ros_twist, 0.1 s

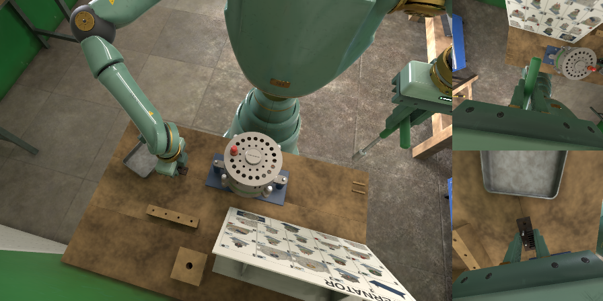R 445 -246 808, 0 0 -100, -100 -1 0, 24. L 360 219 1172, 0 0 -100, 1 -100 0, 14. Base. Camera 675 -20 1574, -40 -11 -91, -28 96 0

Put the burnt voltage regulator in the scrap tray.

right_twist: {linear: {x: -0.040, y: -0.196, z: 0.028}, angular: {x: 0.00, y: -0.03, z: 0.01}}
right_gripper: {position: 0.014}
left_twist: {linear: {x: 0.000, y: 0.000, z: 0.000}, angular: {x: 0.00, y: 0.00, z: 0.00}}
left_gripper: {position: 0.000}
cmd_vel: {linear: {x: 0.000, y: 0.000}, angular: {z: 0.00}}
